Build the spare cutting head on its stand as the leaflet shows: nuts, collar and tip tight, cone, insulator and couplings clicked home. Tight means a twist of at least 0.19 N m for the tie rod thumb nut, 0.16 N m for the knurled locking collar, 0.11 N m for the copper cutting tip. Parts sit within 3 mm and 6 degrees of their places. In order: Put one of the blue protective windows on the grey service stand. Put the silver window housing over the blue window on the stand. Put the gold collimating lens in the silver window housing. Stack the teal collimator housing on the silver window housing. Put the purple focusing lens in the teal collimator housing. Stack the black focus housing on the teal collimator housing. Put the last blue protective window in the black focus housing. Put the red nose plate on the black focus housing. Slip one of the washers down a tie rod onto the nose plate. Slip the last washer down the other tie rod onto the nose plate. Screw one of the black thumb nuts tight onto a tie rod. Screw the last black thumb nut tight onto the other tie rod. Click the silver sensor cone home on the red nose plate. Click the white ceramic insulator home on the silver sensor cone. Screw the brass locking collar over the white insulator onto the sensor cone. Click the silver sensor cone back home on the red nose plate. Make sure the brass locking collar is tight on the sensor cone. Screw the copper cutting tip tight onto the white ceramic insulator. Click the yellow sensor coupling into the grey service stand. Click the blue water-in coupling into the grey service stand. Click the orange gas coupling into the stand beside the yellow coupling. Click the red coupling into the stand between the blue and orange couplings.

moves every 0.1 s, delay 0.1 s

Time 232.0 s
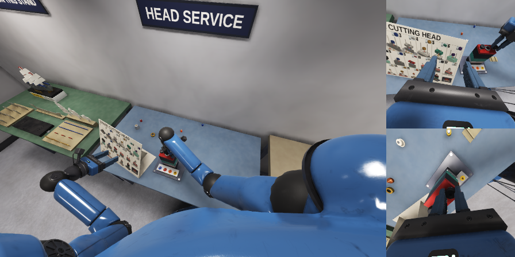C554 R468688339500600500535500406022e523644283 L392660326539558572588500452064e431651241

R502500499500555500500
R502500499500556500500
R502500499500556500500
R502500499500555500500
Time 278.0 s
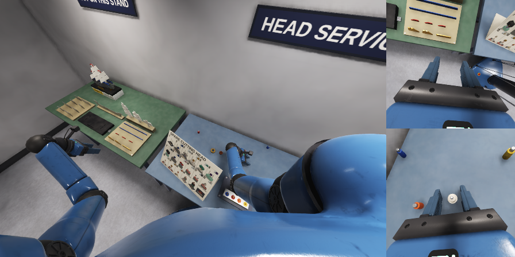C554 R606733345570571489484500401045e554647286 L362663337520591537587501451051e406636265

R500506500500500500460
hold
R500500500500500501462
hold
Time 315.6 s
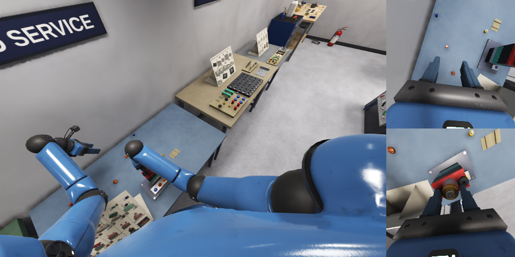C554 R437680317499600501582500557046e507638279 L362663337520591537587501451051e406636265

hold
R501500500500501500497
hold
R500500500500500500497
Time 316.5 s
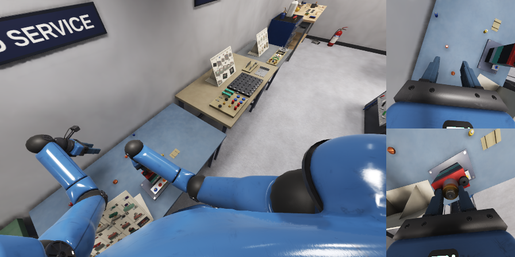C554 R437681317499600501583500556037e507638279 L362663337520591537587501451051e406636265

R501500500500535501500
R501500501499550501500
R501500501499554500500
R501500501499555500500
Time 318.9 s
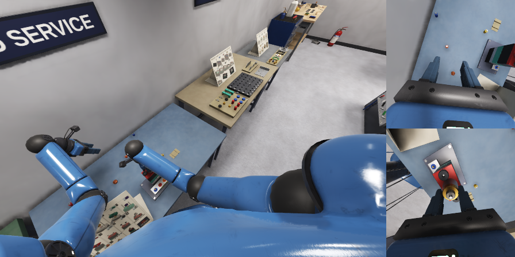C554 R437681317499600501461498592037e507638279 L362663337520591537587501451051e406636265

R501500499499555501500
R501500499499542500500
R501500500500520500500
hold
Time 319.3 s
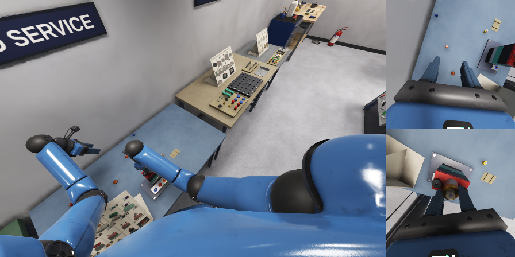C554 R437681317499600502519499598037e507638279 L362663337520591537587501451051e406636265

hold
R501500500500499500508
hold
hold
hold
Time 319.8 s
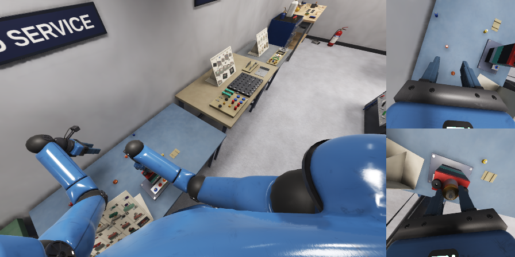C554 R437681317498600502519499598045e507638279 L362663337520591537587501451051e406636265

R500499500500496500500
R499499499500476499500
R499499499500455499500
R500500500501445499500
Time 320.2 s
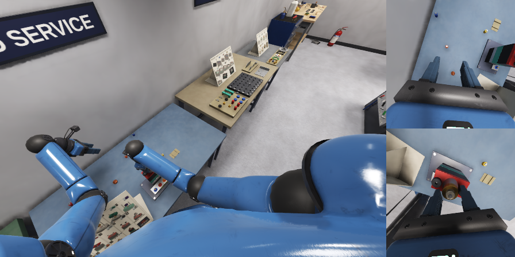C554 R437681317499600501493499600045e507638279 L362663337520591537587501451051e406636265

R501500500501444500500
R500499500500444500500
R500499500501443499500
R500500500501443499500
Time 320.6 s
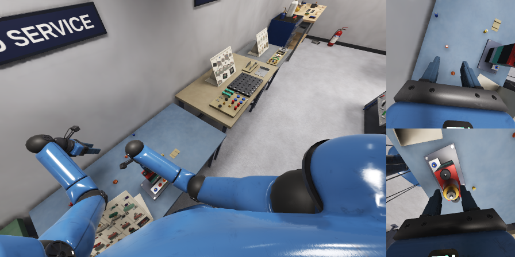C554 R437681317499600501414498550045e507638279 L362663337520591537587501451051e406636265

R500500500501443499500
R500500500501444499500
R500500499501444499500
R501500500500443499500
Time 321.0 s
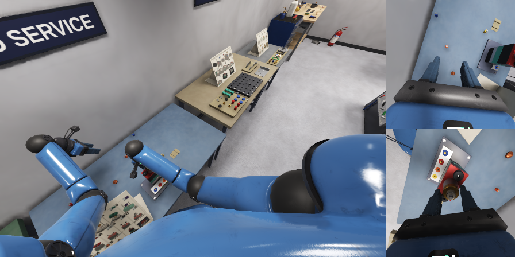C554 R437681317499600502403499477045e507638279 L362663337520591537587501451051e406636265

R501499500500443499500
R500499500501443499500
R500500500501443500500
R500500500501444499500
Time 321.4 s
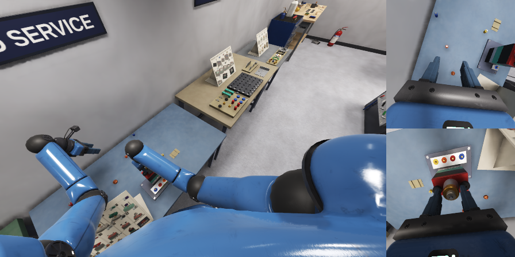C554 R437681317499600501456501410045e507638279 L362663337520591537587501451051e406636265

R500500499501444499500
R500499499501443499500
R500499500501447499497
R500500500500468500500
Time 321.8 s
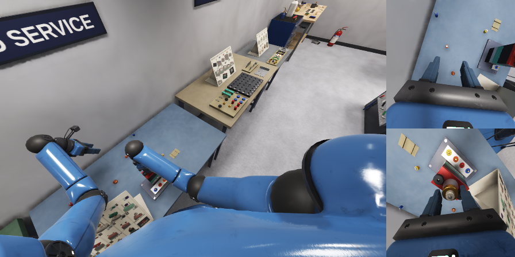C554 R437681317499600502539502408045e507638279 L362663337520591537587501451051e406636265

R500500500500489500500
hold
R500499500500500500497
hold
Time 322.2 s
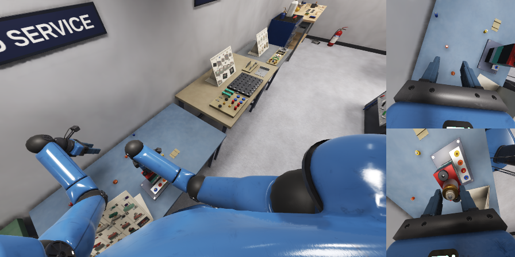C554 R437681317499600501556502417039e507638279 L362663337520591537587501451051e406636265

R501500500500501500497
hold
R501500499500500500497
hold
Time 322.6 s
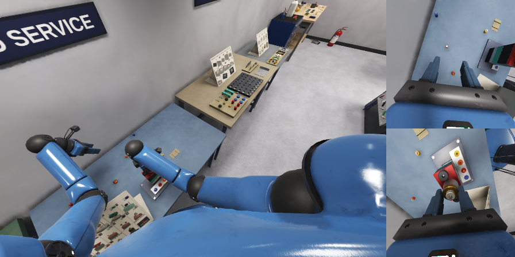C554 R437681317499600501556502417037e507638279 L362663337520591537587501451051e406636265

R501500499500503500500
R501500499500522500500
R501500499499542500500
R500500499499550501500
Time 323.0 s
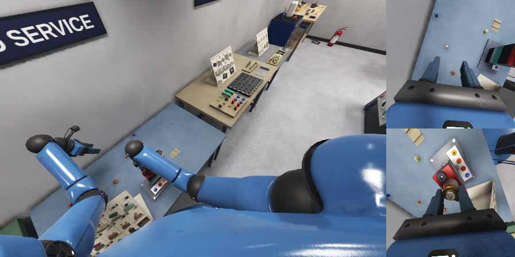C554 R437681317499600501526502403036e507638279 L362663337520591537587501451051e406636265

R500500499499551501500
R500500500499551501500
R500500500499548500500
R500500500500530500500
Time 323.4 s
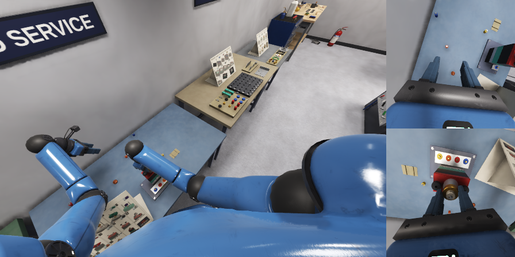C554 R437681317499600501452501413036e507638279 L362663337520591537587501451051e406636265

hold
hold
hold
R501500500499517501495
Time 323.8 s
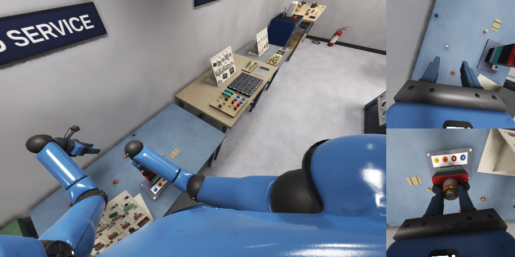C554 R437681317499600502444501417036e507638279 L362663337520591537587501451051e406636265

R501500500499534501500
R500500500499539500500
R500500500500539500500
R501500500500539501500
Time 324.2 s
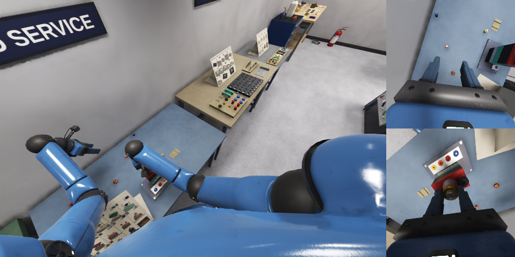C554 R437681317499600501409500459036e507638279 L362663337520591537587501451051e406636265

R501500500499538501500
R500500500499528501500
R500500500500518500500
R501500500500514500500
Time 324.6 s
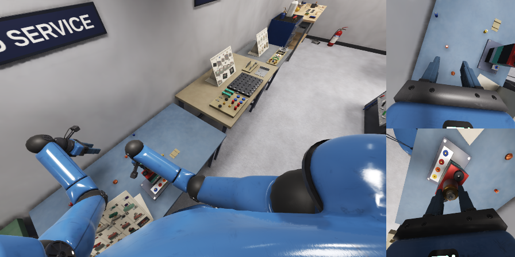C554 R437681317499600501400499502036e507638279 L362663337520591537587501451051e406636265

R501500500500513500500
R500500500500513500500
R500500500500515500500
R501500500499524501500
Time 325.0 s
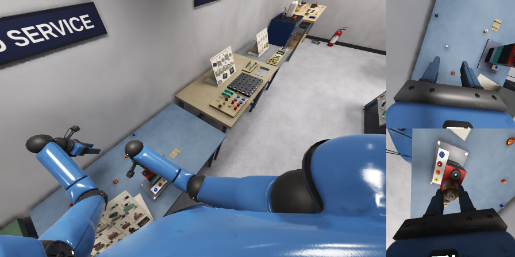C554 R437681317499600502403499524036e507638279 L362663337520591537587501451051e406636265

R501500500499534501500
R500500500500538500500
R500500500500539500500
R501500500499540501500
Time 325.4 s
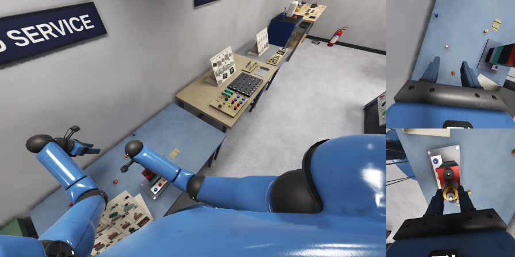C554 R437681317499600502430498571036e507638279 L362663337520591537587501451051e406636265

R501500500499537501500
R501500500500522500500
R500500500500507500500
R500501500500501500500
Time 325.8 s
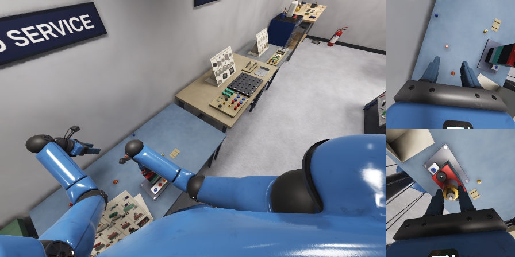C554 R437681317499600501459498591036e507638280 L362663337520591537587501451051e406636265

hold
R501501500500500500510
hold
hold
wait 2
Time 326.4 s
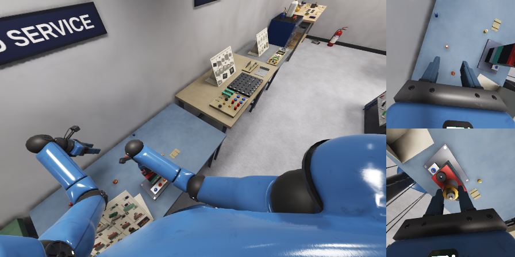C554 R437681317499600501460499592046e507638279 L362663337520591537587501451051e406636265

hold
hold
hold
R499499499500499500511
hold
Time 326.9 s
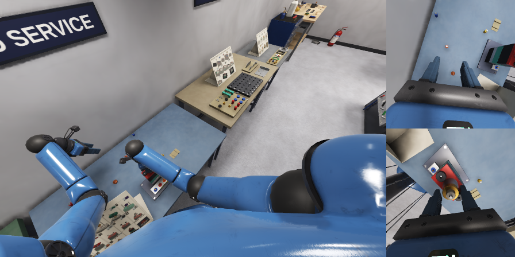C554 R437681317499600501460499591053e507638279 L362663337520591537587501451051e406636265

R500500500
hold
R501500500501493500500
R501500500501481500500
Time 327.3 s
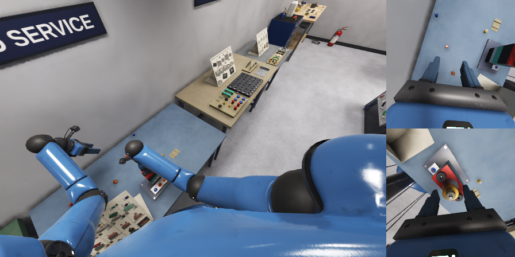C554 R437681317499600501455498589057e507638279 L362663337520591537587501451051e406636265

R500499500500472500500
R500499500500469499500
R500500500500476499500
R500500499500489500500
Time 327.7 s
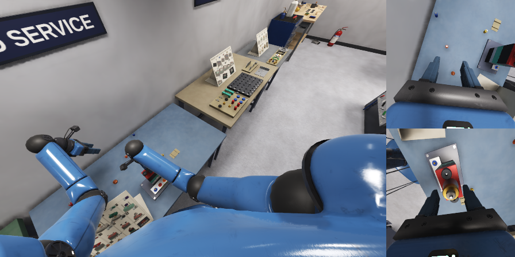C554 R437681317499600501423499564057e507638279 L362663337520591537587501451051e406636265

hold
hold
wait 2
R500508500
R500516500499501499500
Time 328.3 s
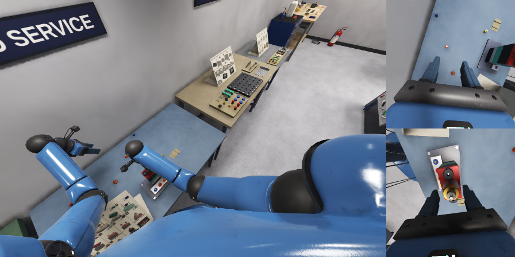C554 R437681317499600501422498562057e507638279 L362663337520591537587501451051e406636265

R500518500
R499515500500501500460
R500510500500500500460
R500505500500500500460
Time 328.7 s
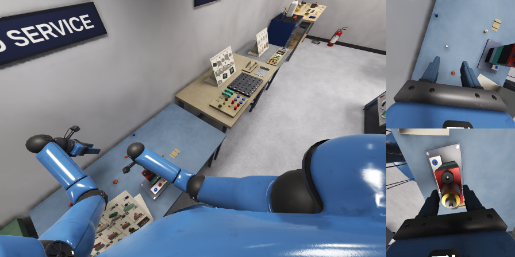C554 R437689317500600500422500563052e507638279 L362663337520591537587501451051e406636265

R500502500500500500460
R500501500500500500490
R500501500500500500490
R500501500500500500490
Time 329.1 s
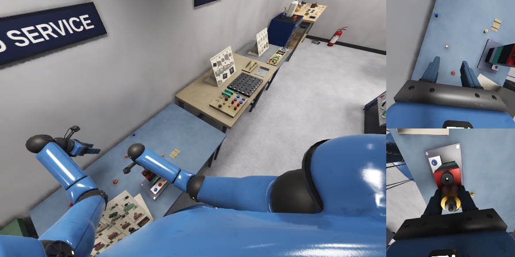C554 R436689317500600500423500563042e507638279 L362663337520591537587501451051e406636265

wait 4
R500498500
R500496500
R500494500
R500493499
R500495499
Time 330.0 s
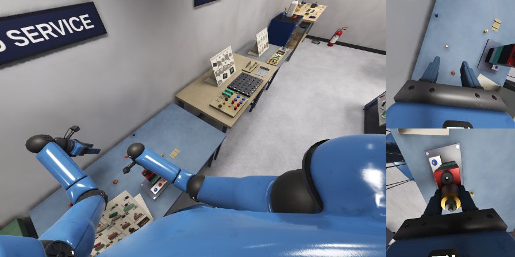C554 R437688317500600500423500563042e507638279 L362663337520591537587501451051e406636265

hold
R501498500
hold
hold
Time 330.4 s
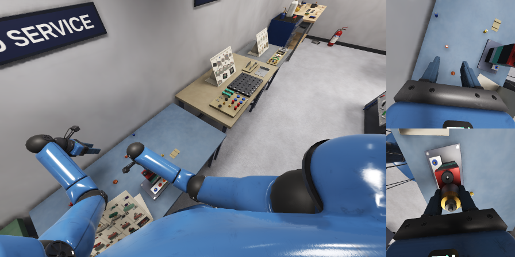C554 R437687317500600500423500563042e507638279 L362663337520591537587501451051e406636265

R500500500
hold
R500498500
hold
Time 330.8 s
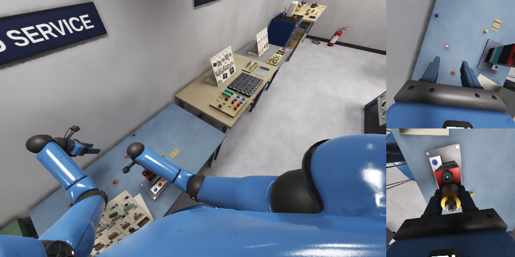C554 R437687317500600500423500563042e507638279 L362663337520591537587501451051e406636265

R500500500
R500503499
R500504499
R500504500
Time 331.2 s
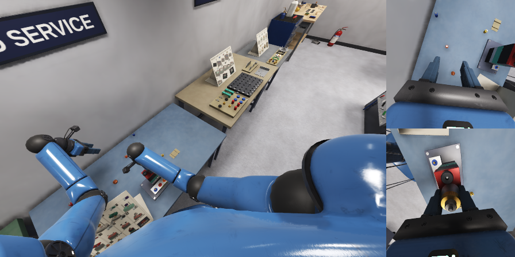C554 R437688317500600500423500563042e507638279 L362663337520591537587501451051e406636265

R500502500
hold
hold
R500501500
R500504500
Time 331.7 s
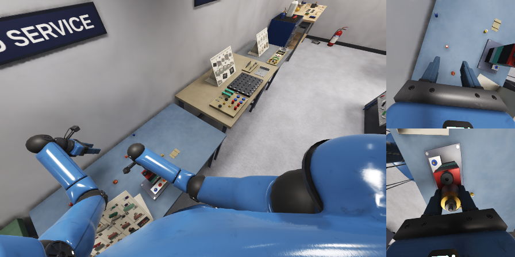C554 R436689317500600500423500563042e507638279 L362663337520591537587501451051e406636265

R500505500
R500508500
R500510500
R500512500
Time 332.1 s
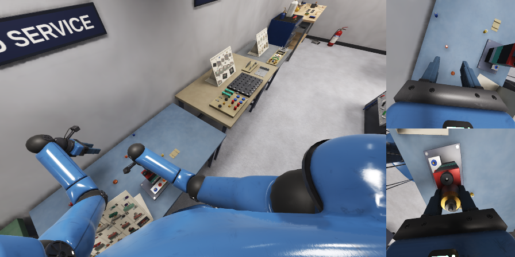C553 R436690317500600501423499563042e506638280 L361662337520591538587501451051e406636266

R500512500
R500511500
R500506500
R500500500
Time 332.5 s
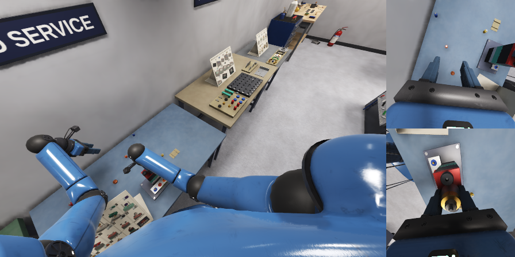C553 R436690318499600501423499563042e506638280 L361662337520591538587501451051e406636266

R500498500
hold
R500497500
hold
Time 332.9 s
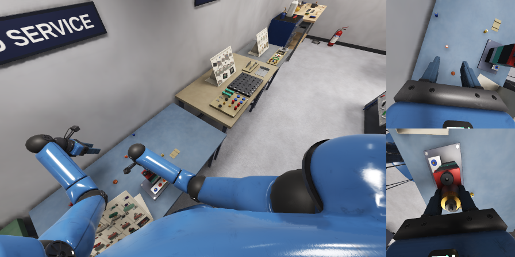C554 R437690317499600501423499563042e507638279 L362663337520591537587501451051e406636265

hold
R499498500
R500499500500500500510
hold
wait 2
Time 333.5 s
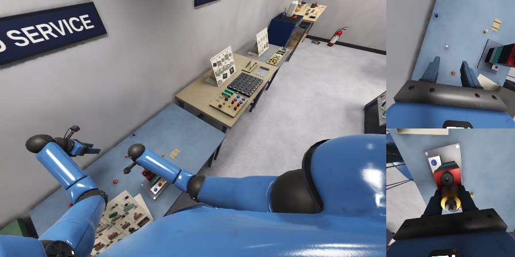C554 R436689317499600501423499563050e507638279 L362663337520591537587501451051e406636265

R500501499
hold
hold
hold
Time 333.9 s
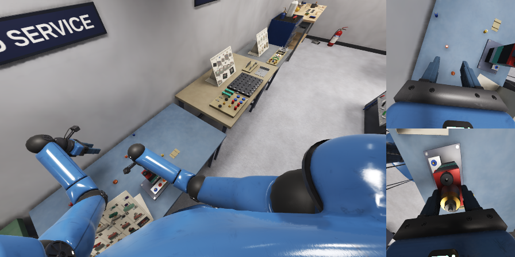C554 R436690317500600501423499563052e507638279 L362663337520591537587501451051e406636265

R501493500
R501487500
R500483500
R500482500
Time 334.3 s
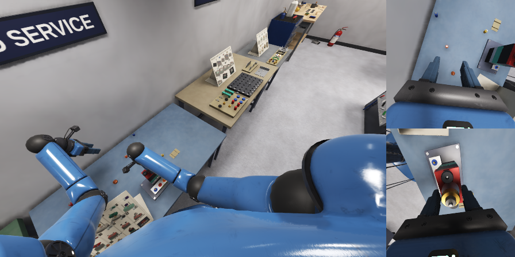C554 R437685317499600501423499563052e507638279 L362663337520591537587501451051e406636265

R500486500
R500491499
hold
hold
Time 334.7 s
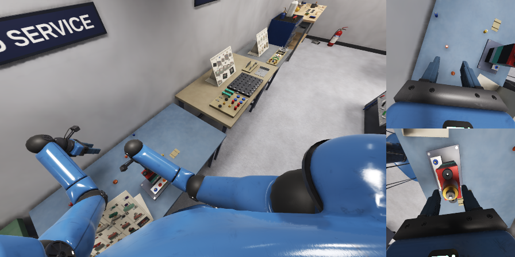C554 R436680317499600501423499563052e506637280 L362663337520591537587501451051e406636265

hold
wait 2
R501500500499500500497
R501500501499500499500
hold
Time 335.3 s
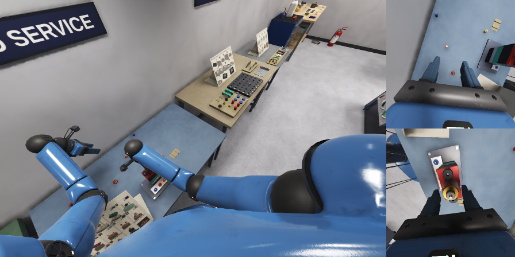C554 R437681317500600500423500563052e506637280 L362663337520591537587501451051e406636265

R500499500500496500500
R500499499500478500497
R501500500500459500500
R500500500500451500500
